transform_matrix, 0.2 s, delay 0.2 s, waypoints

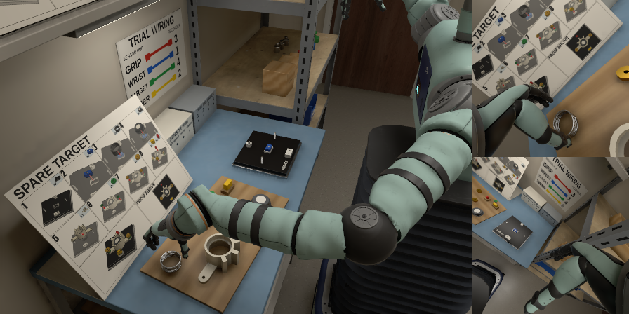R 267 -181 434, -34 7 -94, 92 -19 -34, 81, tips 13 -10 103, 18 89 104, 3 90 105. L 581 459 59, -1 -1 -100, -100 5 1, 64, tips 13 -1 105, 20 -78 106, 6 -77 106. Base. Camera 274 894 712, 26 -75 -61, -95 -32 0
right matrix: 0.205 0.919 -0.336 0.267 0.979 -0.192 0.071 -0.181 0.000 -0.344 -0.939 0.434; gripper: 0.081; thumb: 0.013 -0.010 0.103; index: 0.018 0.089 0.104; middle: 0.003 0.090 0.105
left matrix: -0.052 -0.999 -0.006 0.581 -0.999 0.052 -0.007 0.459 0.007 0.006 -1.000 0.059; gripper: 0.064; thumb: 0.013 -0.001 0.105; index: 0.020 -0.078 0.106; middle: 0.006 -0.077 0.106
base: 0.000 0.000 0.000

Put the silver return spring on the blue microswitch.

right matrix: 0.202 0.925 -0.323 0.266 0.979 -0.189 0.071 -0.182 0.005 -0.331 -0.944 0.434; middle: 0.003 0.089 0.105
left matrix: -0.051 -0.999 -0.003 0.582 -0.999 0.051 -0.001 0.465 0.001 0.003 -1.000 0.056; index: 0.020 -0.078 0.105; middle: 0.006 -0.078 0.106
